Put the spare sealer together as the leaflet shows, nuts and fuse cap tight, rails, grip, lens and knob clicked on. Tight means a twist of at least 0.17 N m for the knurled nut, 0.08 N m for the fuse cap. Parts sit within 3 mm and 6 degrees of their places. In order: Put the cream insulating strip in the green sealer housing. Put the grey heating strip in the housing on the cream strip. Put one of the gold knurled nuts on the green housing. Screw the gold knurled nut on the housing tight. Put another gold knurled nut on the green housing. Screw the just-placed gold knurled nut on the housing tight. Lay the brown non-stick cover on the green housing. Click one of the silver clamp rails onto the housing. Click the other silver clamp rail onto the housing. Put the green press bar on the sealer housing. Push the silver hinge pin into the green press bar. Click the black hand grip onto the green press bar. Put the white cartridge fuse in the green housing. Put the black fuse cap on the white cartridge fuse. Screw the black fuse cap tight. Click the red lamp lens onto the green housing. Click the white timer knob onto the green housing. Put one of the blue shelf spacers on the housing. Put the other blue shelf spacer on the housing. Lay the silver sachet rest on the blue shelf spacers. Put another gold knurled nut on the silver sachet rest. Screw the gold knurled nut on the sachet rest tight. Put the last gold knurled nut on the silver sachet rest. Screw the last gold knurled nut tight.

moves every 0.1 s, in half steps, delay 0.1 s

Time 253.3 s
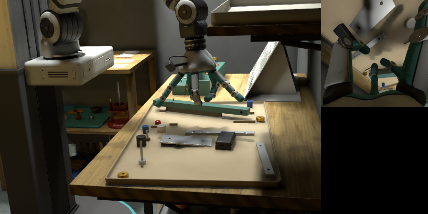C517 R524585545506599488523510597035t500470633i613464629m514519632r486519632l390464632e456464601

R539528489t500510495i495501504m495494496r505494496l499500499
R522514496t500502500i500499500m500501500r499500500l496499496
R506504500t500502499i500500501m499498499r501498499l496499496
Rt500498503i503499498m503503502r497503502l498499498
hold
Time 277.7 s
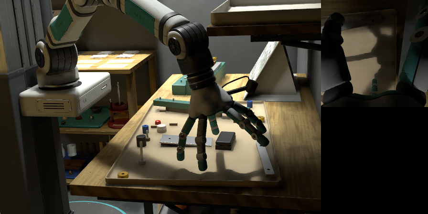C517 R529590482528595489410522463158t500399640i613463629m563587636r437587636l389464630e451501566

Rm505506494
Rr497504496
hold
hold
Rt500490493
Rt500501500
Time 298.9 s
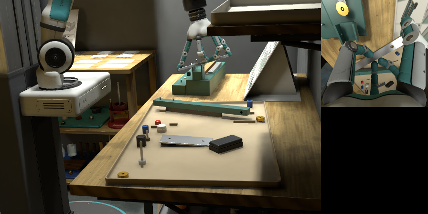C517 R536570643519598495534489407018t500482633i589471645m510513632r490513632l402468641e432470627

R499482636495440508500
R501482637494440507500
R501482637496438506500
R499484636496438506500
R499488631498442505500
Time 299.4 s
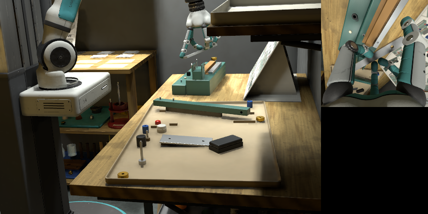C517 R537566681514599498581488442018t500482634i589471645m510513632r490513632l402468641e441474638

R499514614498450505500
R498542589499460503500
R499568548501476502500
R499576513
R497562499
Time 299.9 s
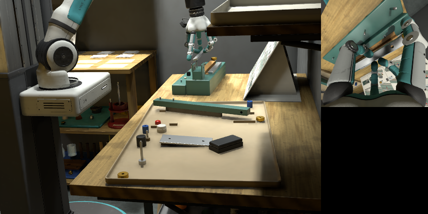C517 R537579701511599500595490470018t500482634i589471645m510513632r490513632l402468641e449481648

R497536499
R497514499
R499502498t500508494m502496500
hold
hold
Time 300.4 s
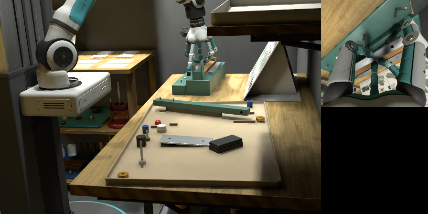C517 R537584701511599501595490469018t500482633i589471645m511513632r490513633l402468641e451483649

hold
hold
R497496497
R496496495
hold
hold
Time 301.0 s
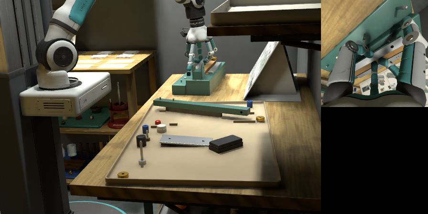C517 R537584700511599501595490469018t500483633i589471645m511513633r490513633l402468641e450482649

hold
R497500499496500501500
R497504499494500502500
R498508501
R497508499498500501500
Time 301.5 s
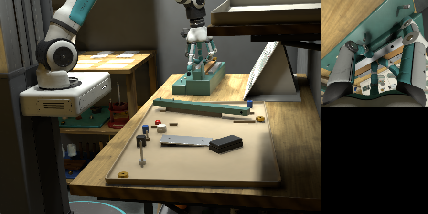C517 R537586700510599499595490469018t500483633i589471645m511513633r490513633l402468641e451483650

R497506499
hold
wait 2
Rt500504497m501498499r499498499
Rt500499500m500499500r500499500l499500500
Rm500501500r500501500
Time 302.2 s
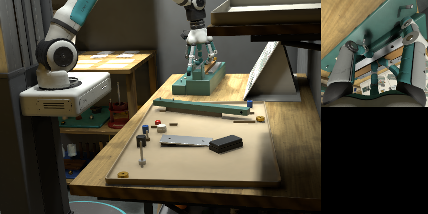C517 R537587700510599498595490469018t500483633i589471645m511514633r490513633l402468641e452484650

Rm501501500r499501500
Rt500498500i504499498m501502500r499502500l497499498
Rt500497500i514496492m502503500r498503500l492497494
Ri516495491m501502500l491497493
Rt500499499i513496492l494498495
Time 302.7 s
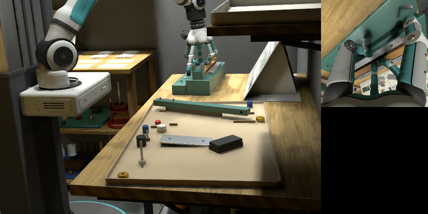C517 R537587700510599498595490469024t500479633i600468639m512516633r488516633l396466637e452484650

Ri511496492
Ri508497493l496499497
hold
Ri503499497
Ri504499496l496499497
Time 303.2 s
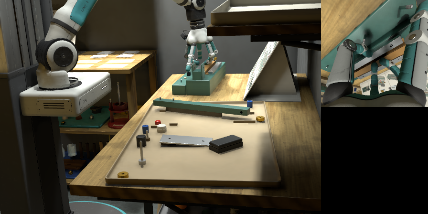C517 R537587700510599498595490469025t500479632i609464632m512516633r488517633l393465634e452484650

R495496493499500503500i503499498l496499497
R492492484501500508500i504499496l496499496
R489488478502500512500i502499498l497499497
R488486479502502512500l497499497
R489490483502500510500l497499497
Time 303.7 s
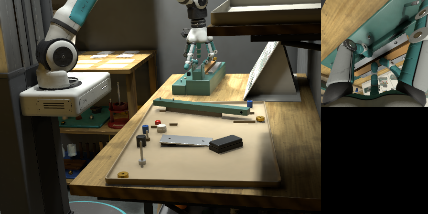C517 R535585697502600499595497469025t500479632i613463629m512516633r488517633l390464632e452483648

R495494491502500506500l496499496
hold
R497498499
Rl498499497
Rt500503500m497497500r502497500
Rt500505500m496496500r503496500l497499497
Rr503496500
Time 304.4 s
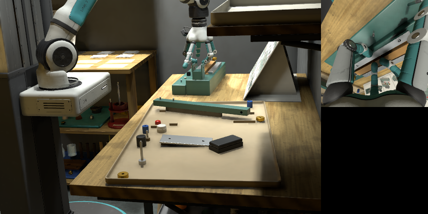C517 R534584696500600500595500469024t500480632i613463629m512516633r488516633l391465633e453483648

Rt500505500m497495499r503496499
Rt500505500m497495499r503496499
Rt500505500r503496500
Rt500505500m497496500r503496500
Rt500505500m497496500r503496500
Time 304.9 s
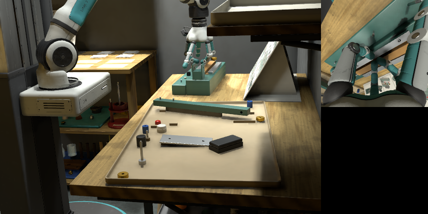C517 R534584696500600500595500469009t500488632i613463629m507509632r492510632l390464632e453483648

Rt500505500m497496500r503496500
Rt500505500m496495501r504496500
Rm496496501r505495501
Rt500504497i499500501m496497496r504497496l498499498
Rt500510492i497501503m492492491r508492491l501500501
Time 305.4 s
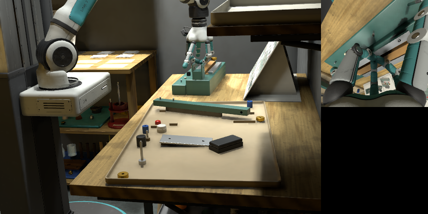C517 R534584696500600500595500469000t500493634i613463629m506505636r494506636l390464632e453483648

Rt500515487i494502505m488488487r510489486l504501503
Rt500515486i493503506m488487487r511488486l506502505
R497502499t500514487i494502505l507502505
R497512499i494502505r511489487l506502505
R497516499i494502505l506502504
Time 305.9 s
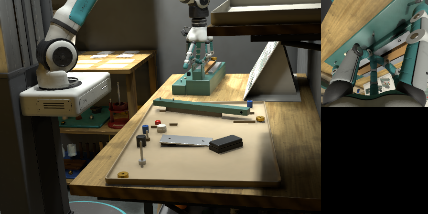C517 R534585696500600500595500469000t500495633i605466636m506504634r494504633l396466637e453483648

R499512498i494502504l506502504
R499508498i497501502l504501502
R497510499l504502503
R497510499i497501502l505502503
Ri496501502
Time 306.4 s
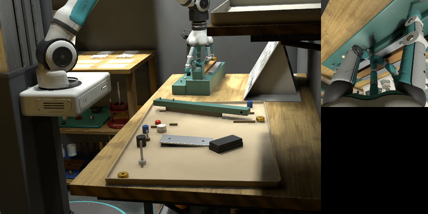C517 R534588696500600500595500469000t500495633i600468640m505504634r494504633l403469642e454484648

Rl502500501
Ri497501501l501500500
Ri496501502l501500500
R497502499i496502502
R497486499i495502502l503501501
R497470499l503501501
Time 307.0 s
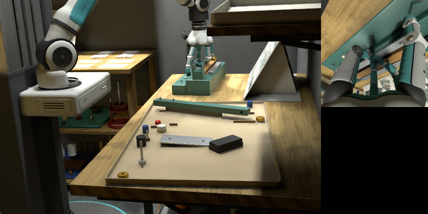C517 R534587696500600500595500469000t500495633i592470644m505504634r494504633l408470644e453484648

R497460497l503501501
R497468497
hold
hold
hold
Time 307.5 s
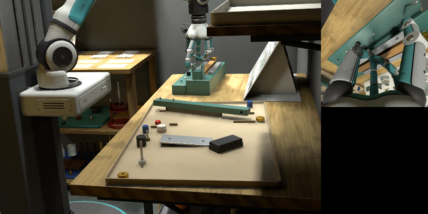C517 R534581696500600500595500469000t500495633i589471645m505504634r494504633l411471645e452482647

R499492498
R497480499e501486502
R497466499e501468502
R497452499e501458502
R497446499e500458500
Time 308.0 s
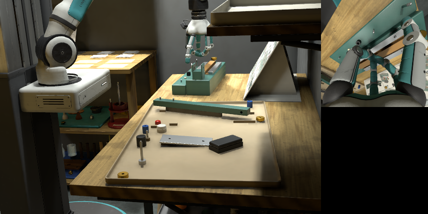C517 R534574696500600500595500469000t500495633i589471645m505504634r494504633l411471645e451476647

R497452499e501460502
R497458499e503462501
R497460499e503462503
R499460498e503462503
R497470499e506464504
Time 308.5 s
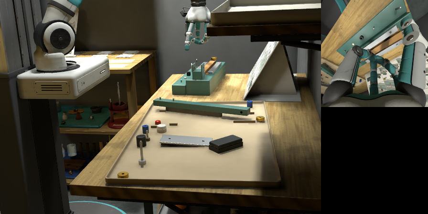C517 R534563696500600500595500469000t500495633i589471645m505504634r494504633l411471645e451465647

hold
hold
hold
R499494498
hold
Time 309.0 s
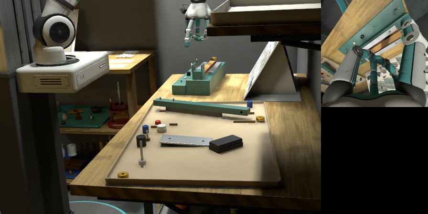C517 R534561696500600500595500469000t500495633i589471645m505504634r494504633l411471645e452463647

Rt500512489m490491490r508492491
Rt500504498i504499499m495497499r505498498l496499498
Rt500475515i510497495m513522516r489520515l488496494
Rt500441519i517494490m531546518r466551518l485495491
Rt500424512i513496492m544564510r457562512l483494489
Rt500447503i512496491r464550501l488496491
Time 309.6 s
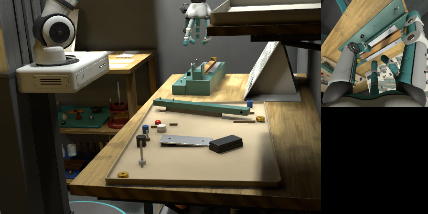C517 R534561696500600500595500469091t500444652i604466637m530541653r468544653l397466637e452463647

Rt500469495i507498494l490497492
Rt500485496i506498494m510513495r491513495
Ri505498496r496506497
R498498494500498500500t500501498m501502498r499502498
R495500472500490500500t500509499m498497499r502497499
